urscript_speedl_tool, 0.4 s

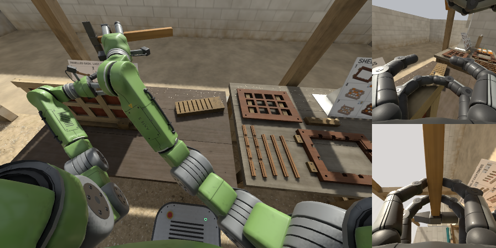R -237 182 511, -32 -2 95, -2 100 2, 19, tips 18 -15 146, 18 20 146, -18 18 146, -18 -14 145. L -301 337 494, 88 1 48, 48 -7 -87, 55, tips 18 34 139, 18 -36 142, -18 -6 130, -18 6 130. Base. Head 6 53. Camera 1395, 0 80 60, 100 0 0

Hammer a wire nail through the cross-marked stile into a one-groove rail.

speedl(in_tool([-0.001, -0.001, -0.001, 0.00, 0.00, 0.00]), a=5) # right
rq_move(247) # right
set_thumb([0.000, 0.000, 0.000]) # right
set_index([0.000, 0.000, 0.000]) # right
set_middle([0.000, 0.000, 0.000]) # right
set_ring([0.000, 0.000, 0.000]) # right
speedl(in_tool([0.000, 0.000, 0.000, 0.00, 0.00, 0.00]), a=5) # left
rq_move(140) # left
set_thumb([0.000, 0.005, 0.006]) # left
set_index([0.000, -0.003, 0.006]) # left
set_middle([0.000, -0.007, 0.002]) # left
set_ring([0.000, 0.009, 0.002]) # left
set_base([0.000, 0.000, 0.000])
set_head([0.00, 0.00])
